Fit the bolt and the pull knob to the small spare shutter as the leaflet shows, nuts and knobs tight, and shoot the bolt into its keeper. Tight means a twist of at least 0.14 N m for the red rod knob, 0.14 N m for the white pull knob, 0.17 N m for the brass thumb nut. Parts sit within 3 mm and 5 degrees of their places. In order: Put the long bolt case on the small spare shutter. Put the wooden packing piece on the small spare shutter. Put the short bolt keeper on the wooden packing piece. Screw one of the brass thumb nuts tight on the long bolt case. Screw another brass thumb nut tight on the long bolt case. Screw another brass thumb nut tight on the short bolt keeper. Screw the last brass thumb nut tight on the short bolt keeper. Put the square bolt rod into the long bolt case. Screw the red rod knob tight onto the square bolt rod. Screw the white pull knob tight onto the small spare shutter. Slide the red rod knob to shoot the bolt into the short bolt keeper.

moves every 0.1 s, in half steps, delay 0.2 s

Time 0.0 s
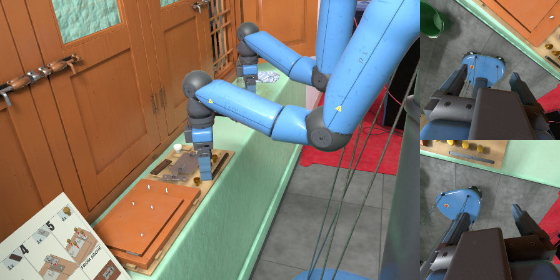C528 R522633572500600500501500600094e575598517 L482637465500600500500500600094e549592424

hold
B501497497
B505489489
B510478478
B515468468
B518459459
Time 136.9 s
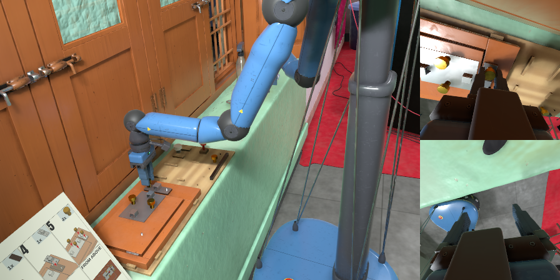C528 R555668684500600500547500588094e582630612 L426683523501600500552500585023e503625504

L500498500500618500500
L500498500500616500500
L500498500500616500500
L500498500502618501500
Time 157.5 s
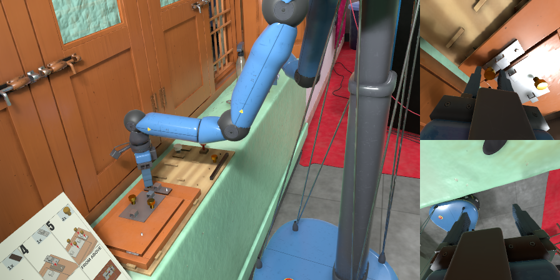C528 R555668684500600500547500588094e582630612 L426683523500600500527500404030e503625504

L501498498500450500500
L501498498500406500500
L500498500500386500500
L500498500500382500500
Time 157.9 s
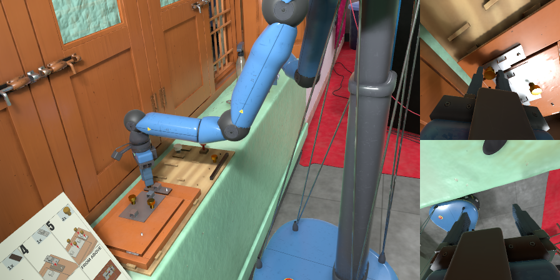C528 R555668684500600500547500588094e582630612 L426683523500600500560500420030e503626504

L500498500500382500500
L500500500500382500500
L500500500500382500500
L500500500500382500500
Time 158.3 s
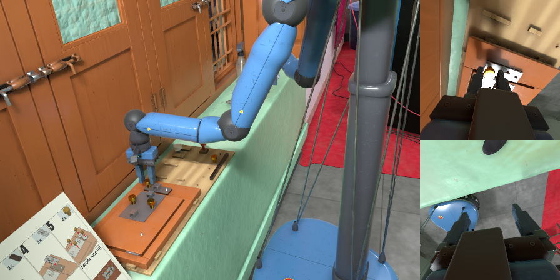C528 R555668684500600500547500588094e582630612 L426683523500600500600500498030e503626504

L500500500500382500500
L500500500500382500500
L500498500500382500500
L500498500500382500500
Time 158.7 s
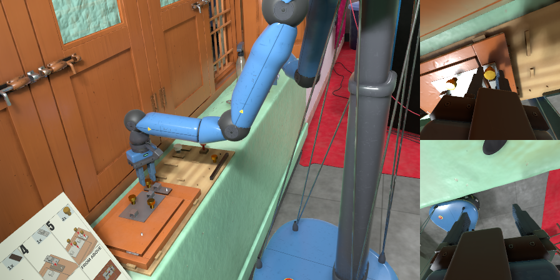C528 R555668684500600500547500588094e582630612 L426683523500600500564500577030e503626504

L500500500500382500500
L500500500500382500500
L500500500500382500500
L500500500502382501500
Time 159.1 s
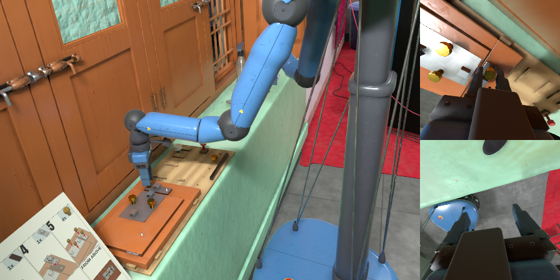C528 R555668684500600500547500588094e582630612 L426683523500600500480500598030e503625504

L500500500502382501500
L503500499500382500500
L500500500500382500500
L500500500500392500470
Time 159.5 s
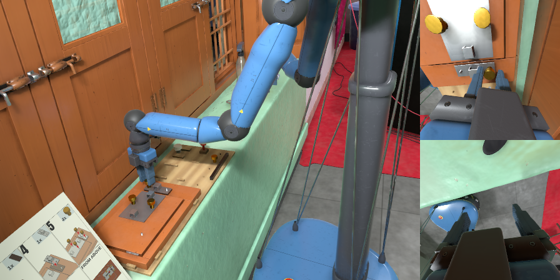C528 R555668684500600500547500588094e582630612 L426683523500600500411500545030e503625504

L500500500500432500500
hold
hold
hold
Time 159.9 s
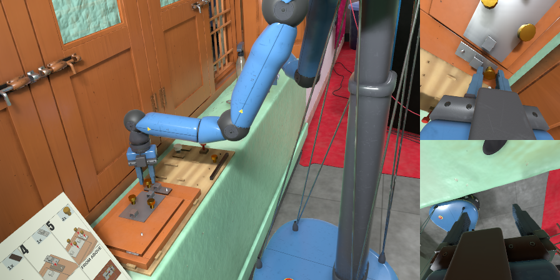C528 R555668684500600500547500588094e582630612 L426683523500600500400500494024e503625504

L500500500500500500500
L500500500500508500500
L500500500500548500500
L500500500500590500500
L500500500500608500500
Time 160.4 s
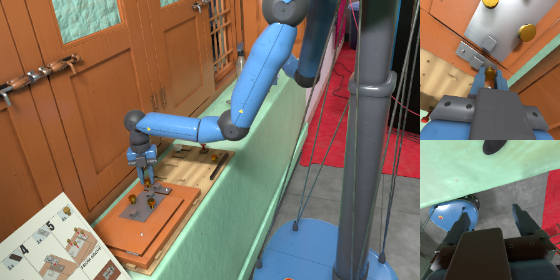C528 R555668684500600500547500588094e582630612 L426683524500600500400500501023e503625504

L500500500500612500500
L500500500500614500500
L500500500500614500500
L500500500500614500500
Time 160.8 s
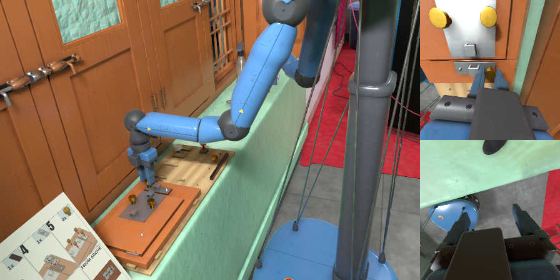C528 R555668684500600500547500588094e582630612 L426683524500600500432500573024e503625504

L500500500500614500500
L500500500500612500500
L500500500500614500500
L498500499500614500500
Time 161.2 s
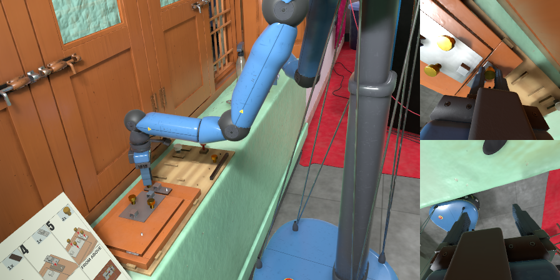C528 R555668684500600500547500588094e582630612 L426683523500600500511500599024e503626504

L498500499500612500500
L501500498500612500500
L501500498498614499500
L501500498500614500500
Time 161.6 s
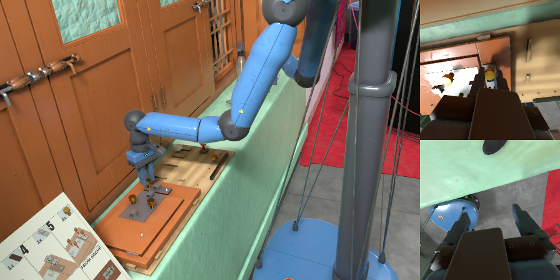C528 R555669684500600500547500588094e582630612 L426683524500600500582500557024e503625504

L500500500500614500500
L500500500500614500500
L500500500500614500500
L500500500500614500500
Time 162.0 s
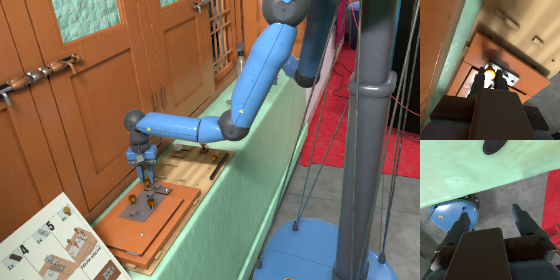C528 R555668684500600500547500588094e582630612 L426683523500600500597500476024e503625504

L500500500500606500500
L500502500500570500500
L500502500500530500500
hold
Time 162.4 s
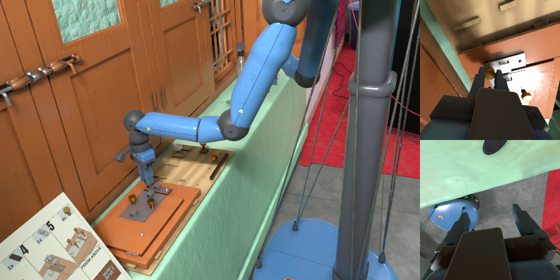C528 R555668684500600500547500588094e582630612 L426683523500600500551500414023e503625504

hold
L501502498500508500500
L501500498500514500500
hold
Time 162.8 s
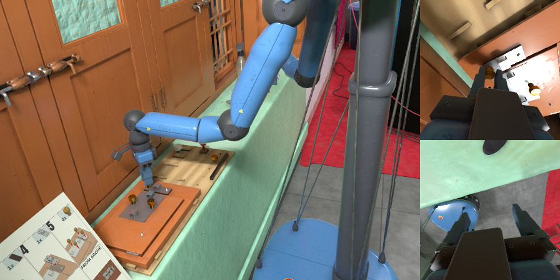C528 R555668684500600500547500588094e582630612 L426683523500600500544500410023e503625504

hold
L501500498500508500500
L500500500500514500500
L500500500500510500500
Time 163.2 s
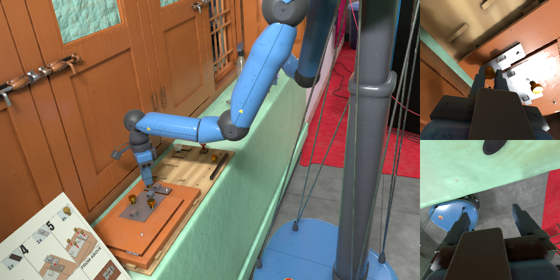C528 R555668684500600500547500588094e582630612 L426683523500600500539500408023e503625504

hold
hold
L501502498500508500500
L503502499500514500500
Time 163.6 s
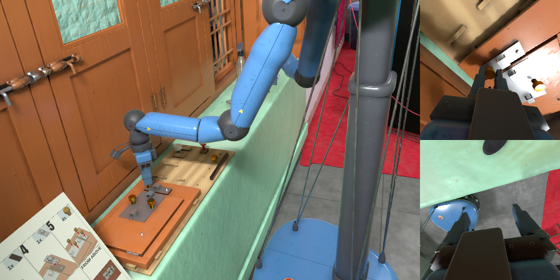C528 R555668684500600500547500588094e582630612 L425683523500600500533500406023e503625504

hold
hold
L501502498500500500514
L501502498500500500507
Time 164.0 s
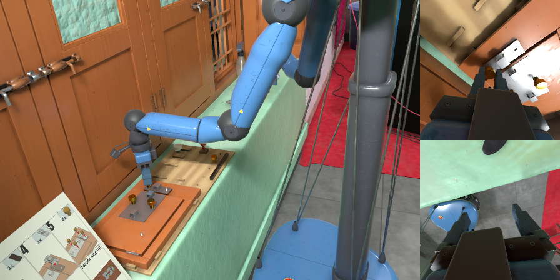C528 R555668684500600500547500588094e582630612 L425683523500600500528500404023e503625504

hold
hold
L500498500500492500500
L499498502500452500500
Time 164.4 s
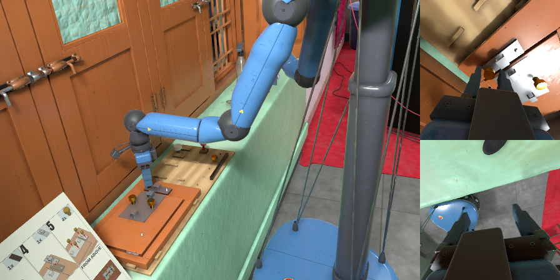C528 R555668684500600500547500588094e582630612 L426683523500600500528500404035e503626504

L501498503500406500500
L501498503500386500500
L500498500500382500500
L500500500500382500500
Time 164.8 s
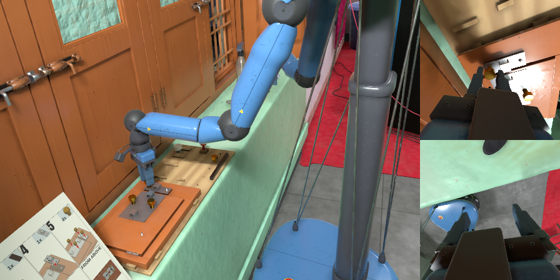C528 R555668684500600500547500588094e582630612 L426683524500600500577500436030e503625504

L501500498500382500500
L501500498500382500500
L500500500500382500500
L500500500500382500500
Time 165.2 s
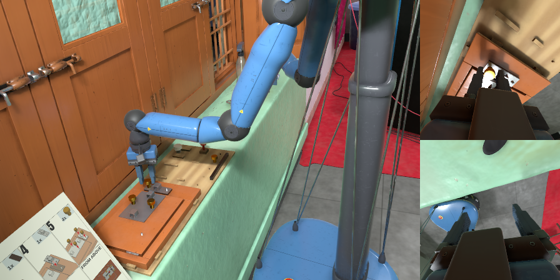C528 R555668684500600500547500588094e582630612 L426683523500600500598500520030e503626504

L498498499500382500500
L498498499500382500500
L500500500500382500500
L502500501500382500500
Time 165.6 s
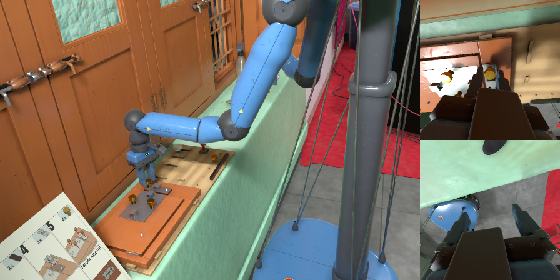C528 R555668684500600500547500588094e582630612 L425683523500600500545500589030e503625504

L503500499500384500500
L501500498500382500500
L498498499500382500500
L500498500500382500500
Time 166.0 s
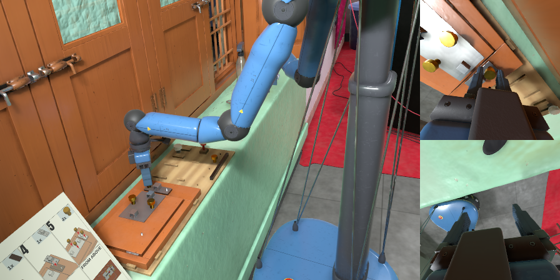C528 R555668684500600500547500588094e582630612 L426683523500600500459500591030e503625504

L500500500500382500500
L500502500500382500500
L500502500500390500470
L502500501500432500500
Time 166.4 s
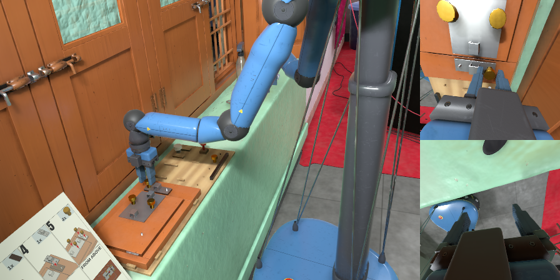C528 R555668684500600500547500588094e582630612 L426683523501600500403501524030e503625504

L500500500499476502500
L500500500
hold
hold
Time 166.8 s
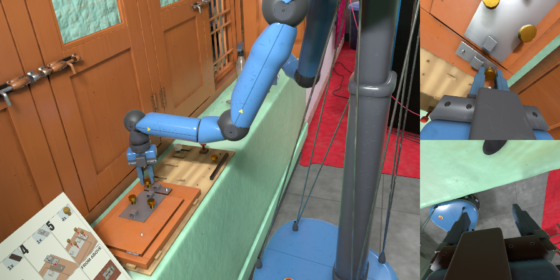C528 R555668684500600500547500588094e582630612 L426683523500600500400500494023e503625504

L500500500502508501500
L500500500502548501500
L500498500500592500500
L500500500500610500500
L500500500500614500500
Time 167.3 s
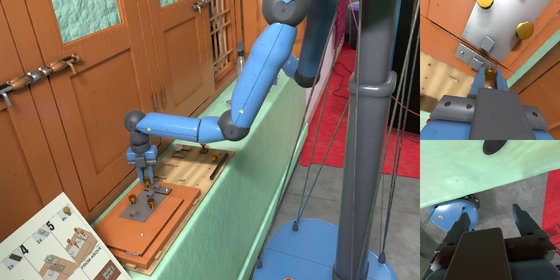C528 R555668684500600500547500588094e582630612 L426683523500600500402500518024e503625504

L501500498500614500500
L500500500500612500500
L500500500500612500500
L500500500500614500500
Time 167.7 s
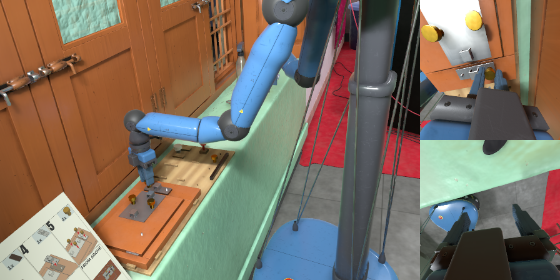C528 R555668684500600500547500588094e582630612 L426683523500600500449500586024e503625504

L500500500500614500500
L500500500500614500500
L500500500500614500500
L501500498500614500500
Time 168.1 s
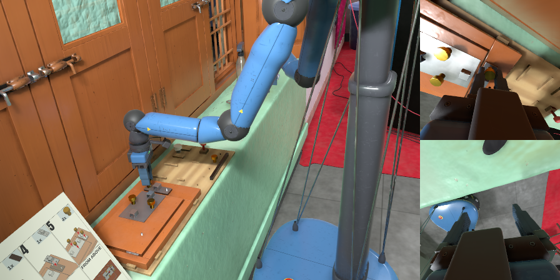C528 R555668684500600500547500588094e582630612 L425683524500600501531499595024e503625504

L501500498500612500500
L498500499499612502500
L498502499499614502500
L498502499499614502500
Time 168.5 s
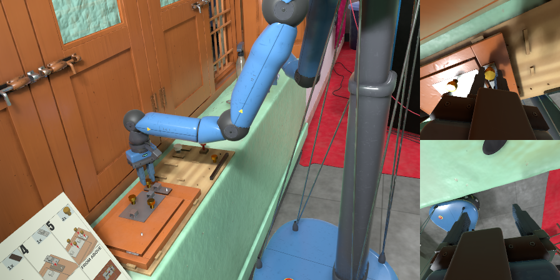C528 R555668684500600500547500588094e582630612 L426683524501600501592499539024e503625504

L498502499500614500500
L498502499500614500500
L498500499500614500500
L500500500500606500500
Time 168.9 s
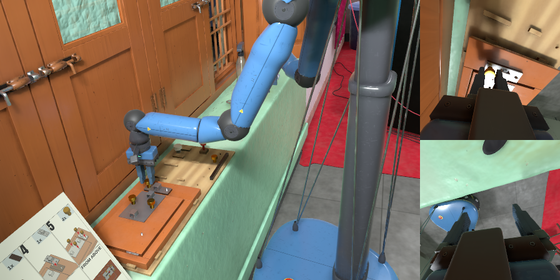C528 R555668684500600500547500588094e582630612 L426683523501600500590499456024e503625504

L500500500502570501500
L500500500502530501500
L500500500500510500500
hold
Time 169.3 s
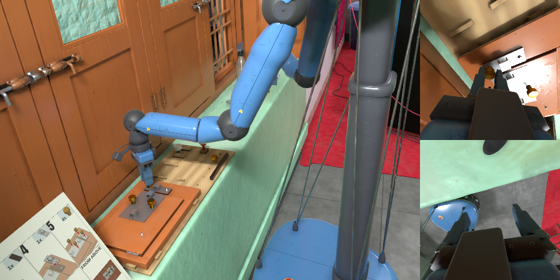C528 R555668684500600500547500588094e582630612 L425683523500600500546500411023e503625504

hold
L500500500500508500500
L500500500500512500500
L500500500500510500500
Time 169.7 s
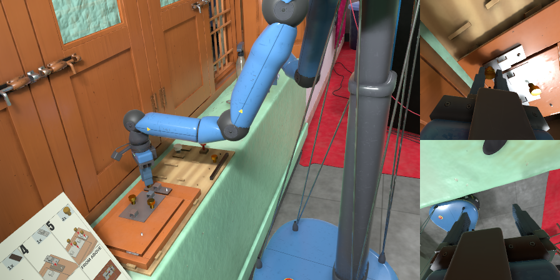C528 R555668684500600500547500588094e582630612 L425683523500600500544500410023e503625504

hold
hold
L500500500500508500500
L500500500500512500500
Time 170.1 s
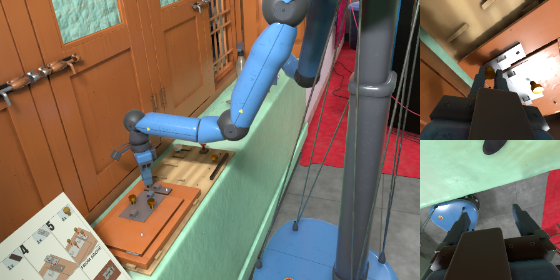C528 R555668684500600500547500588094e582630612 L425683523500600500539500408023e503625504

L502500501500510500500
hold
hold
L501500498500506500500
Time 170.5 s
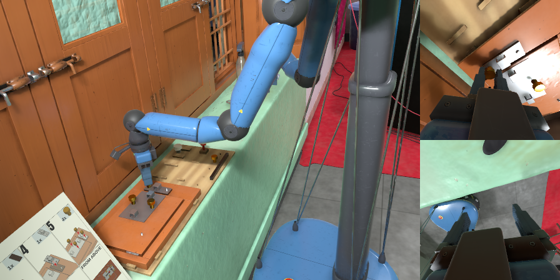C528 R555668684500600500547500588094e582630612 L425683523500600500533500406023e503625504

L503500499500512500500
L501500498500510500500
hold
hold
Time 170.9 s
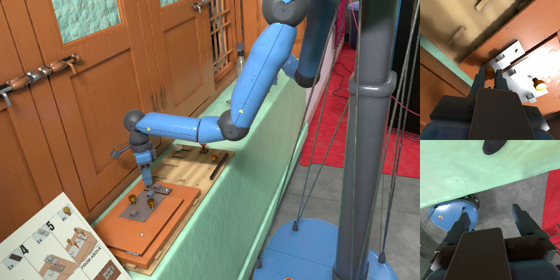C528 R555668684500600500547500588094e582630612 L426683523500600500528500404023e503625504

L501500498500500500515
L501500498500500500507
hold
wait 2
L500500500
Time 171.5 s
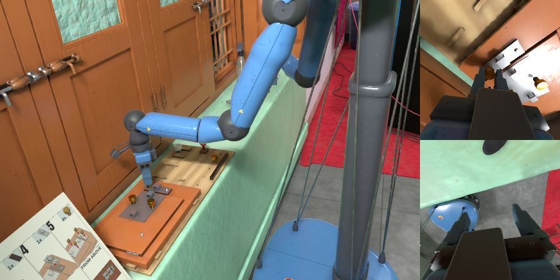C528 R555668684500600500547500588094e582630612 L426683523500600500528500404033e503625504

L499500502500492500500
L499498502500450500500
L500498500500406500500
L501498498500386500500
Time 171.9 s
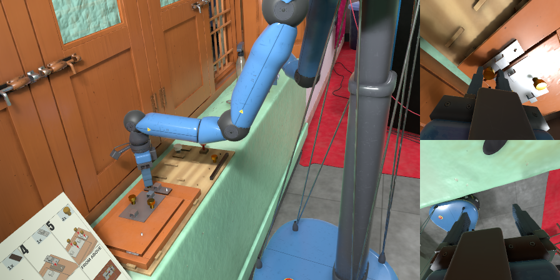C528 R555668684500600500547500588094e582630612 L426683523500600500535500406030e503625504

L500498500500384500500
L500498500500382500500
L500500500500382500500
L500500500500382500500
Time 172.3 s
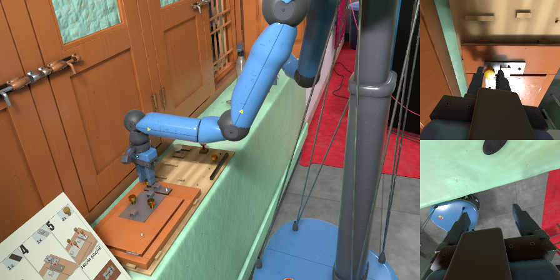C528 R555668684500600500547500588094e582630612 L426683523500600500593500464030e503625504

L499500502500382500500
L499500502500382500500
L500500500500382500500
L501500498500382500500
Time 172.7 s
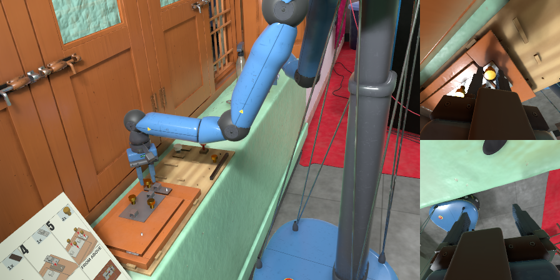C528 R555668684500600500547500588094e582630612 L426683523500600500586500551030e503625504

L503498499500382500500
L500498500501382498500
L500500500501384498500
L500500500500382500500
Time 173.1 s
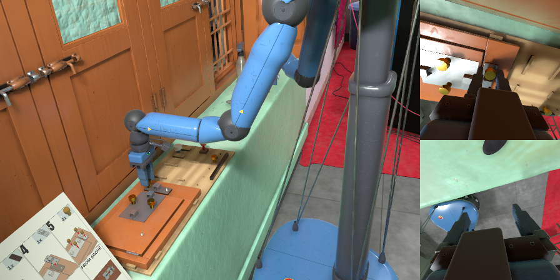C528 R555668684500600500547500588094e582630612 L426683523500600500513500599030e503625504

L500500500500382500500
L500498500500382500500
L500498500500382500500
L500500500500382500500
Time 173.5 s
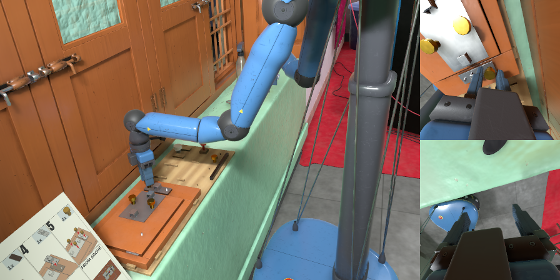C528 R555668684500600500547500588094e582630612 L426683523500600500431500572030e503625504

L500502500500390500470
L500502500500432500500
hold
L500498500500496500500
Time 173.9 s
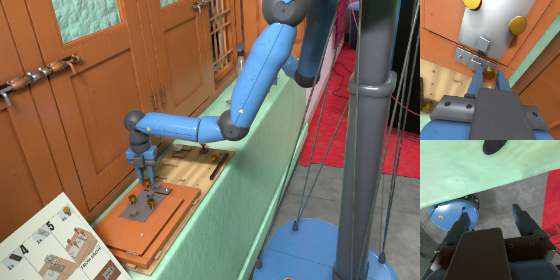C528 R555668684500600500547500588094e582630612 L425683523500600500400500498030e503625504

L500498500
hold
L500498500499508502500
L500498500499548502500
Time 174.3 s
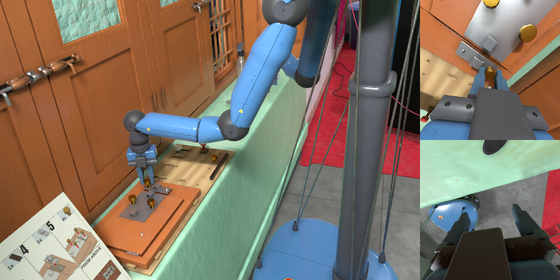C528 R555668684500600500547500588094e582630612 L426683523501600500400501494023e503625504

L500498500500592500500
L500498500500610500500
L498500499500612500500
L498500499500614500500
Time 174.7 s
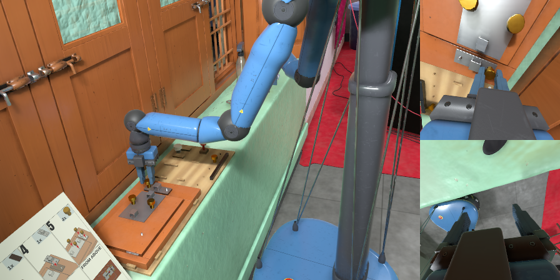C528 R555668684500600500547500588094e582630612 L426683524500600500408500539024e503625504

L500500500500614500500
L502500501500612500500
L502502501500612500500
L501502498500614500500
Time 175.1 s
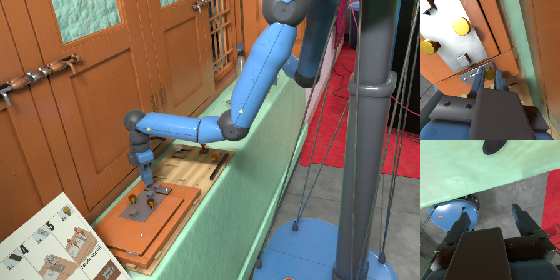C528 R555668684500600500547500588094e582630612 L426683523500600500468500595024e503625504

L501502498500614500500
L501502498498614499500
L500500500498614499500
L500500500500614500500
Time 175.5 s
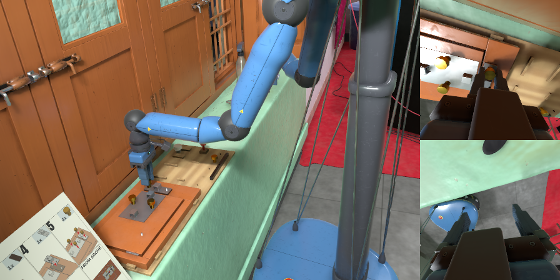C528 R555668684500600500547500588094e582630612 L426683523500600500551500586024e503626504

L500500500500614500500
L500500500500614500500
L500500500500614500500
L500500500500612500500
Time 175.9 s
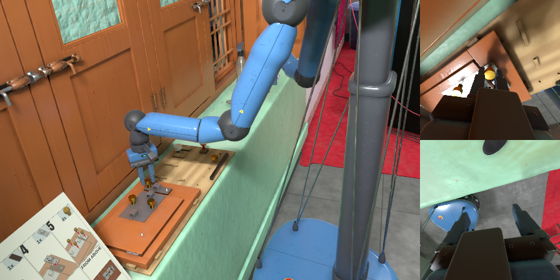C528 R555668684500600500547500588094e582630612 L426683523500600500598500518024e503625504

L500502500500612500500
L500500500500614500500
L500500500500608500500
L501500498500570500500
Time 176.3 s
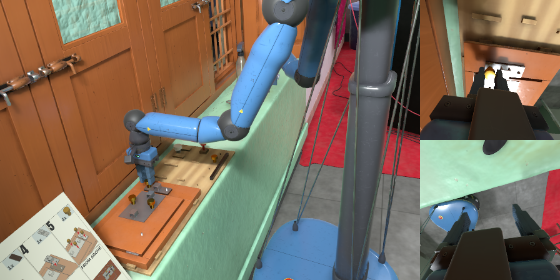C528 R555668684500600500547500588094e582630612 L426683523500600500578500438024e503625504

L501500498500530500500
hold
L501500498500502500500
hold
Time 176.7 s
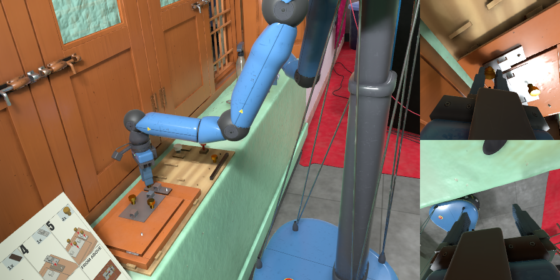C528 R555668684500600500547500588094e582630612 L426683523500600500545500411023e503625504

hold
L501500498500508500500
L501502498500514500500
L501500498500510500500
hold
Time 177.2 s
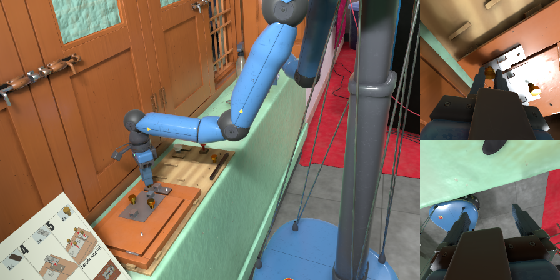C528 R555668684500600500547500588094e582630612 L425683523500600500542500409023e503625504

hold
L503500499500508500500
L502500501500514500500
hold
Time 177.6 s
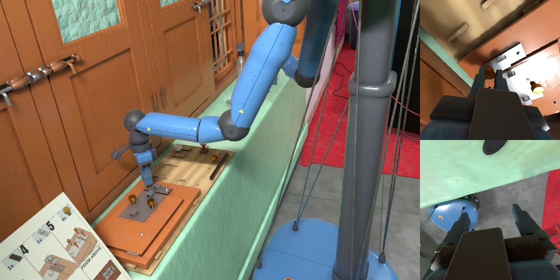C528 R555669684500600500547500588094e582630612 L425683523500600500539500408023e503626504

hold
L501500498500508500500
L501500498500514500500
L501500498498510499500
